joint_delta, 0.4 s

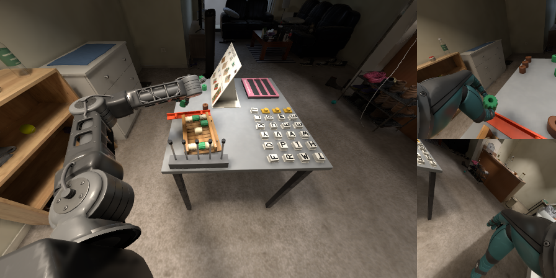R joints 22 114 -15 133 88 -52 43, 433 -365 162, 0 0 -100, 100 0 0, 96, tips 15 -12 123, 21 106 124, 4 106 125, -13 107 122. L joints 102 98 -100 103 40 -105 123, 370 727 114, 18 31 -94, 51 -84 -18, 17, tips 15 -25 125, 15 -69 125, 7 -44 63, -10 -44 55. Torso joints 226. Base. Head 63 49. Camera 195 70 558, 30 59 -75, 89 -45 0

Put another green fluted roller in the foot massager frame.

R500500501500500500500500 L490477523503521467340485t501485496i502515496m500500500r500500500 B500500500 E499500
